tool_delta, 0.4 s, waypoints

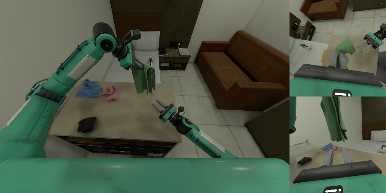R 73 503 367, -70 -9 71, 71 0 70, 30. L -23 281 447, 55 74 38, 5 43 -90, 8. Base. Head 0 50. Camera 1505, 0 77 64, 100 0 0

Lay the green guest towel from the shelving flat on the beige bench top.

R507529530496509500496 L500500500500500500498 B500500500
